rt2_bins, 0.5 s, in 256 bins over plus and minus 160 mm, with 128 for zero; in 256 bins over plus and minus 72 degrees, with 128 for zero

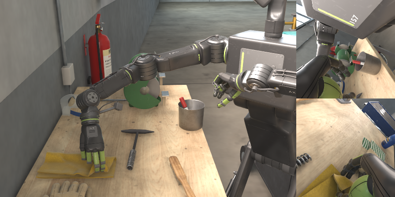R 650 -271 36, 1 -2 -100, 53 85 -1, 35, tips 15 21 124, 24 70 126, 6 71 125, -10 40 66, -22 39 60. L 270 -56 218, 11 -56 -82, 70 64 -33, 34, tips 16 -22 125, 24 -71 126, 6 -71 125, -10 -40 66, -22 -39 60. Camera 1171 486 648, -66 -65 -38, -70 71 -2

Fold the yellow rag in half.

0 128 128 128 128 128 128 208 128 133 128 128 122 128 128 122 128 128 128 128 128 128 128 128 128 128 128 128 128 164 128 128 128 128 128 128 128 128 128 128 128 128 128 128 128
